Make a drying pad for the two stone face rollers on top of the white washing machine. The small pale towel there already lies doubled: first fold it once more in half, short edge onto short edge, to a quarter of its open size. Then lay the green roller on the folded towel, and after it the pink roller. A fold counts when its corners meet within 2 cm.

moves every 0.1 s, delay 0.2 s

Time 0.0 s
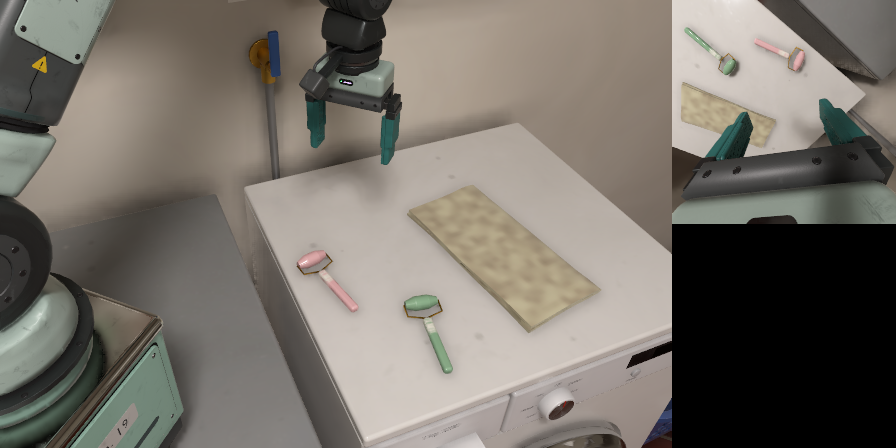C542 R504628433500600500408500539094e464517386

hold
R504502499500501500500
R510505499500503500497
R520510497500506500500
R530516496500510500500
R539521494500513500500
R544522494500514500496
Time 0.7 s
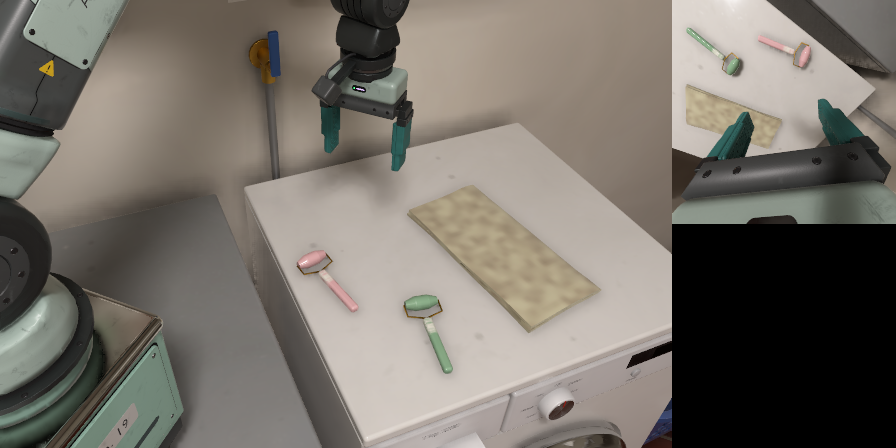C542 R511631433500600500411500545091e467519387

R546523494500514500500
R545523494500514500497
R546523493500514499500
R546523493500514499500
R545524494501514500500
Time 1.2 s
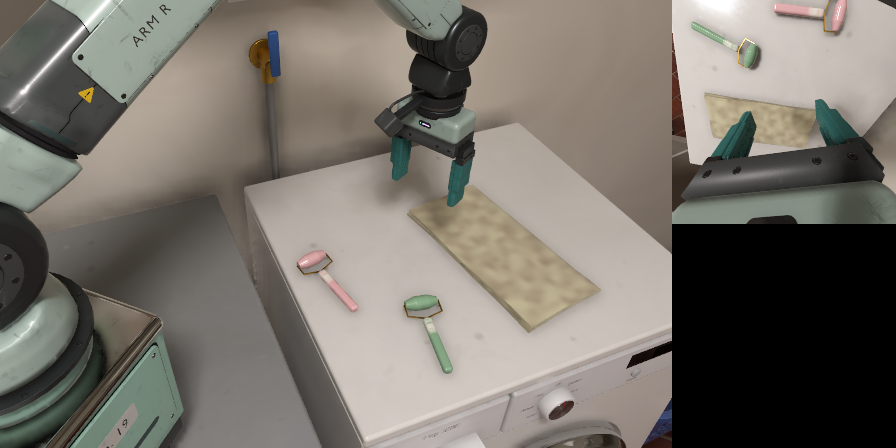C542 R534643429499600499425500566084e481534390

R546524494501514500496
R545525494500514499500
R540525495500513499500
R529526496500510500500
R514524498
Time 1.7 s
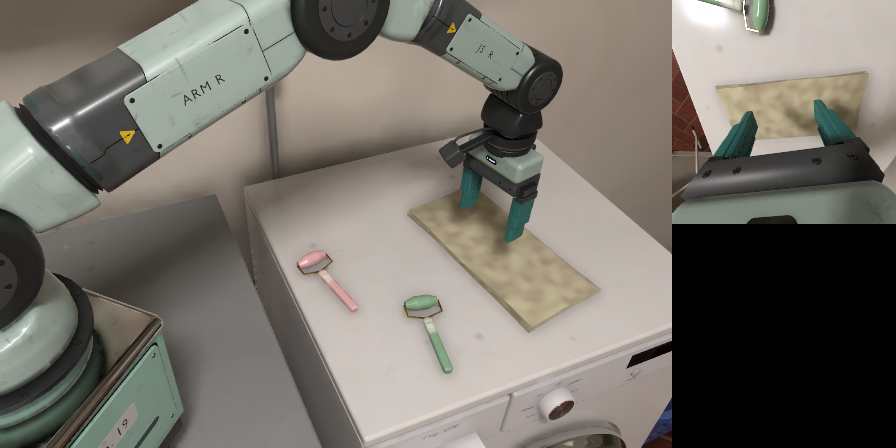C542 R558656426500600500445500583080e495556390

R503517501
R501507501
hold
hold
R500502500
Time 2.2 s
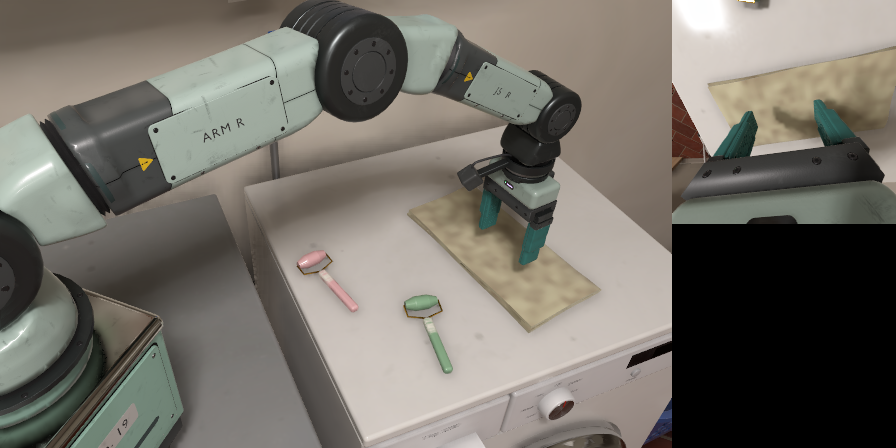C542 R564665426499600500450500587080e500572389

R501512503
R501523505500501500500
R501525504
R501520502
R500515500
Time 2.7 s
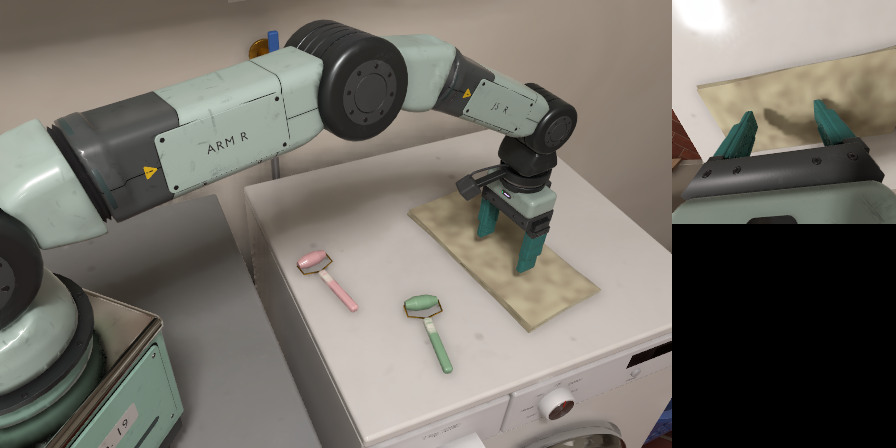C542 R564671427499600500451500587080e500577389

R498511498500498499500
R494506495500495499500
R489502492500492500500
R486501489500490501500
R486500489500491501500
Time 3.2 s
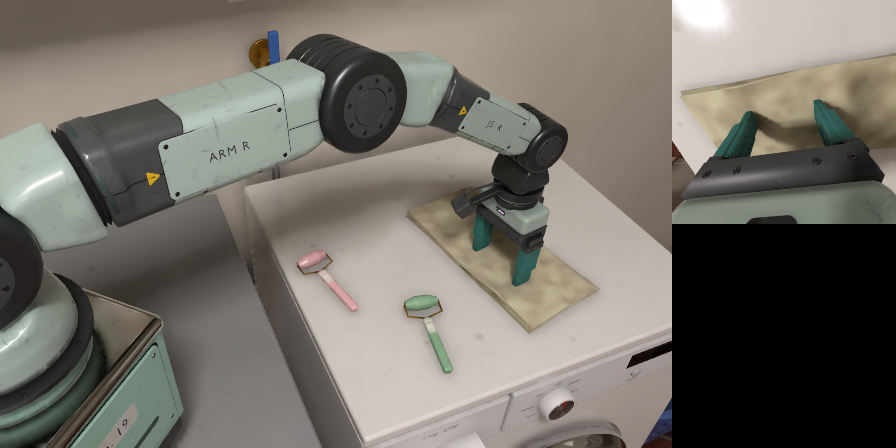C542 R563677426501600500447500585080e500581390

R491495493500494500500
R496488496500497500497
R502478494
R507473486501500501483
R515479472503500503500
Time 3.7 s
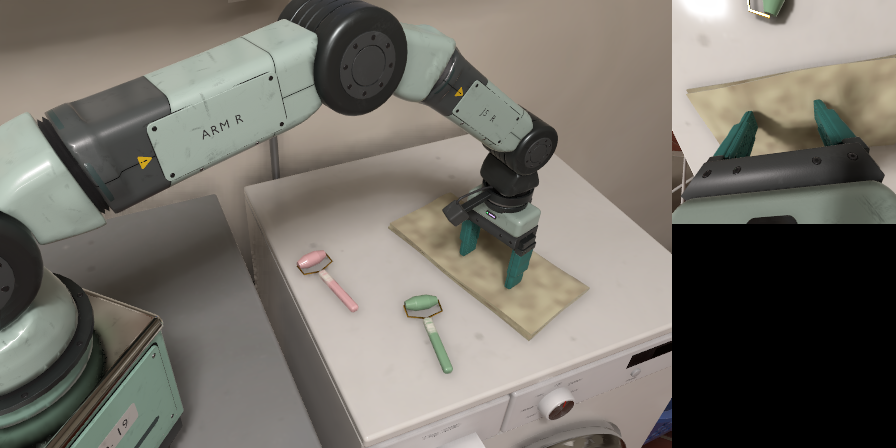C542 R558673422500600500437500578077e499570389

R521490460504500504488
R524496455504500504500
R521498461504500503497
R516499471503500502500
R508499484502500502500
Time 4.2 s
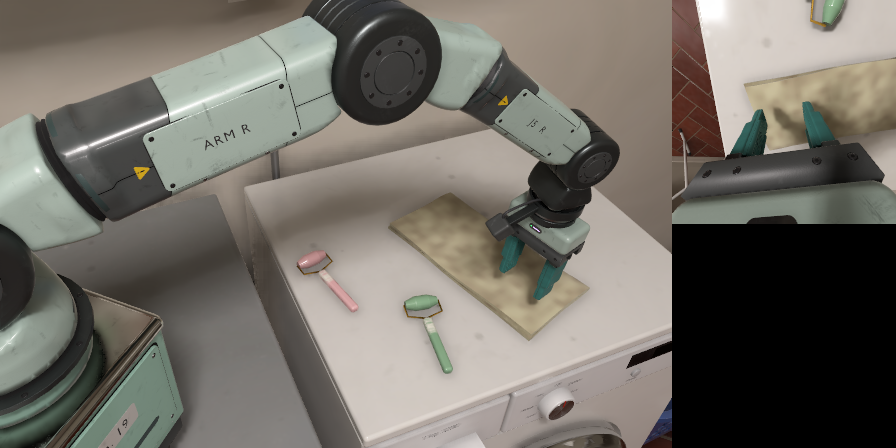C542 R567666404495600506438492578048e505564377

R504500493
hold
R500500500
hold
R501501500
R503509502
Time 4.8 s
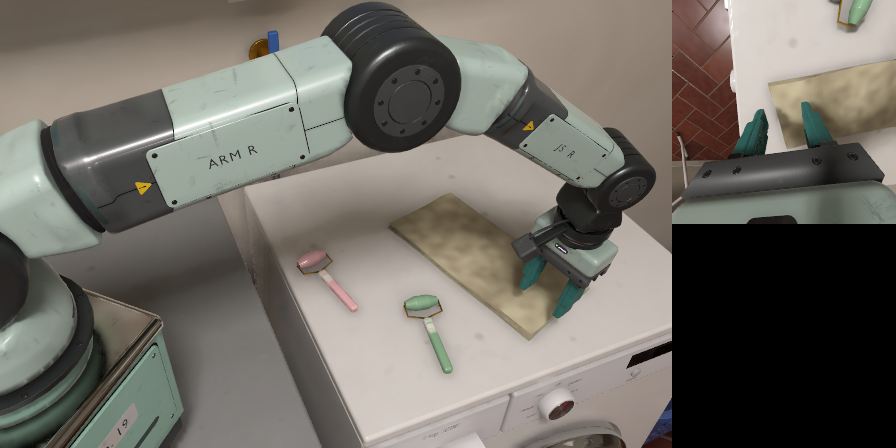C542 R571665398493599508438489578048e509566370

R505517504
R505522504
R504523503
R502519502
R501513501
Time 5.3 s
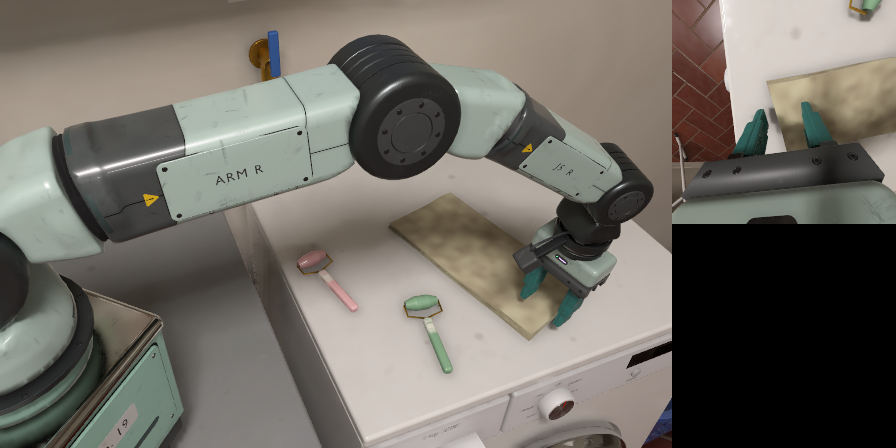C542 R573673399493599508438489578048e510573370

R501508500
R500507500
hold
R500504500
hold
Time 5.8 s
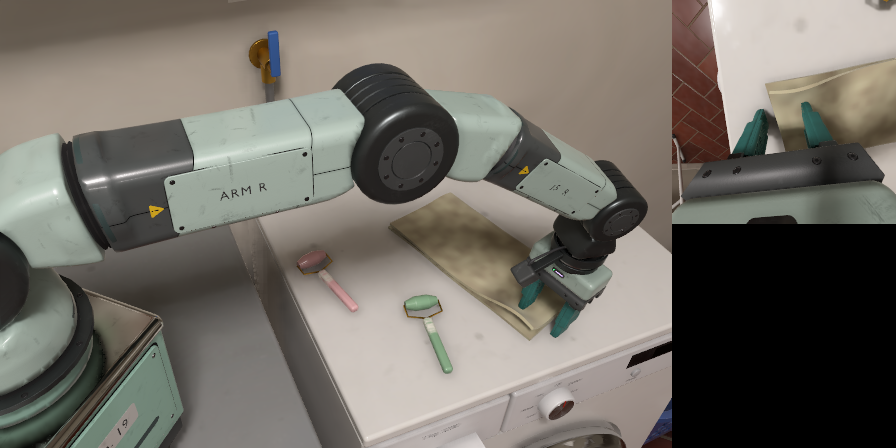C542 R573678400493599508438489578048e510580370

hold
R498504501501500500493
R497504502501500501485
R496504504502500501500
R497504503502500501486
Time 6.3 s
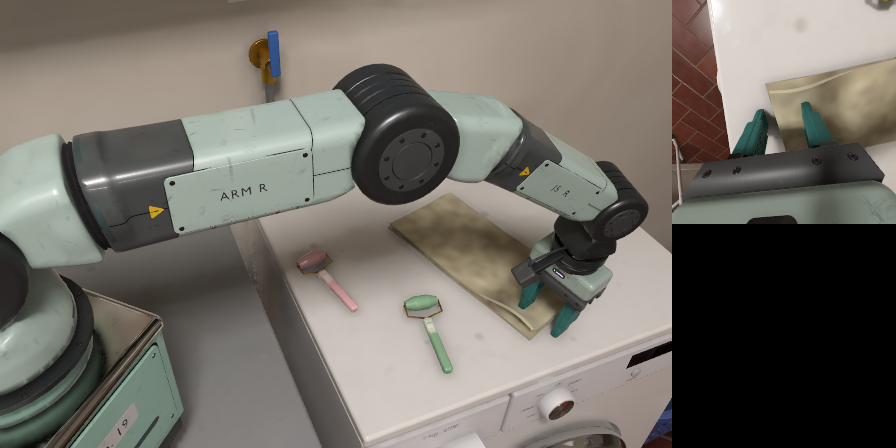C542 R573678400492599510438488577047e510580370

R497504502502500502500
R496504503502500503491
R495504504503500503500
R495504504504500504490
R495503504504500504500
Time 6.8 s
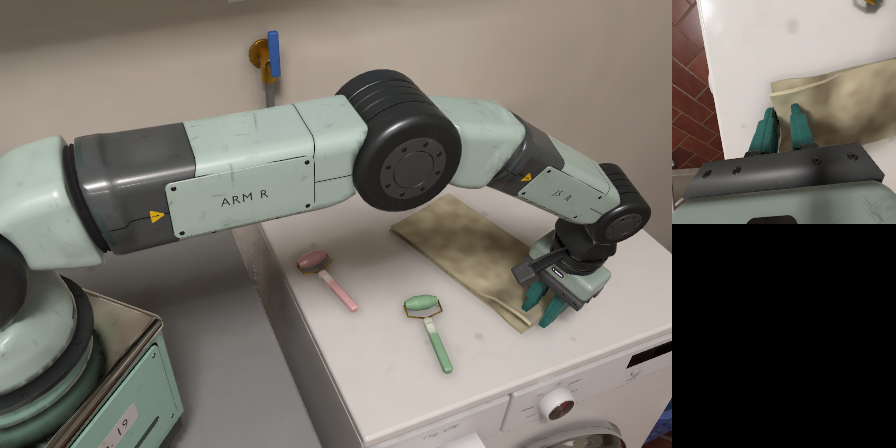C542 R572678402489598514438483577022e511581369

R495504504503500503492
R496504503502500502492
R496505502501500501494
R496505501500500500494
R496506501499500500495
